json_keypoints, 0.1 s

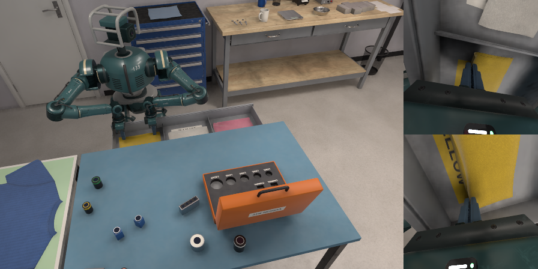R 274 -91 722, 14 0 -99, 99 -1 14, 2. L 275 96 723, 14 0 -99, 99 -1 14, 2. Base. Camera 1543 155 1857, -71 14 -69, 21 98 -3
{"right": {"points": [257.1, -90.7, 841.2, 262.9, -91.0, 720.8, 285.0, -91.2, 723.9]}, "left": {"points": [258.5, 96.6, 841.4, 285.9, 96.3, 724.1, 263.9, 96.4, 721.0]}, "base": [0.0, 0.0, 0.000]}

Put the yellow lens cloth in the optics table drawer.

{"right": {"points": [257.0, -90.5, 841.4, 253.0, -90.7, 719.6, 294.9, -91.1, 725.6]}, "left": {"points": [258.6, 96.5, 841.6, 296.0, 96.1, 725.7, 254.2, 96.5, 719.9]}, "base": [0.0, 0.1, 0.000]}
